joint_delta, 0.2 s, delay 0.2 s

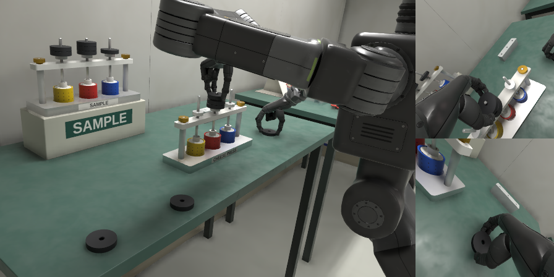R joints 79 75 -100 119 46 -43 49, 432 -305 866, 2 -1 -100, 97 23 1, 48, tips 15 13 124, 24 76 125, 7 78 125, -10 42 56, -22 42 51. L joints 103 29 -93 111 66 -72 67, 466 15 1046, 1 0 -100, -93 36 -1, 48, tips 15 -14 124, 24 -77 125, 6 -78 125, -10 -42 56, -22 -42 51. Torso joints 305. Base. Camera -119 847 1272, 55 -76 -35, -79 -61 9

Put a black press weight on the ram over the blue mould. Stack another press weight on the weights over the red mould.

R500500500500500500500486t502522496i499489498m500490498r499501499l500500500 L494500497502491503504485t501479496i499511498m500510497r500500500l501501501 B500500500
